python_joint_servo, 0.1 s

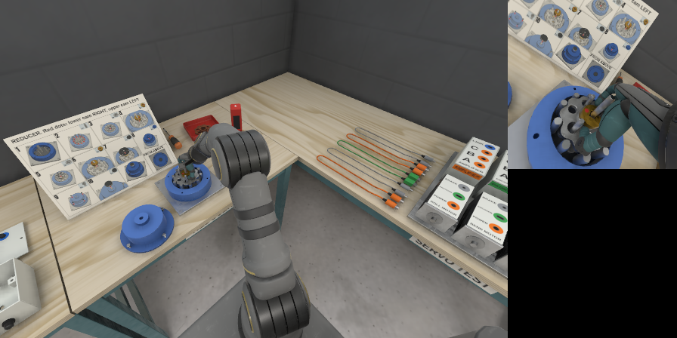R joints 23 35 6 93 46 25 -49, 591 -85 67, 2 25 -97, 100 -5 0, 30, tips 13 10 91, 13 68 92, 5 36 59. Torso joints 515. Base. Camera 0 104 669, 52 -47 -71, -67 -75 0
arm.servo_j([0.404, 0.619, 0.107, 1.617, 0.801, 0.441, -0.854])
arm.gripper.move(0.030)
arm.move_thumb(0.013, 0.010, 0.091)
arm.move_index(0.013, 0.068, 0.092)
arm.move_middle(0.005, 0.036, 0.059)
torso.move(0.515)
base.move(0.000, 0.000, 0.000)

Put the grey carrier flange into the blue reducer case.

arm.servo_j([0.390, 0.597, 0.091, 1.614, 0.784, 0.462, -0.824])
arm.gripper.move(0.029)
arm.move_middle(0.005, 0.036, 0.062)
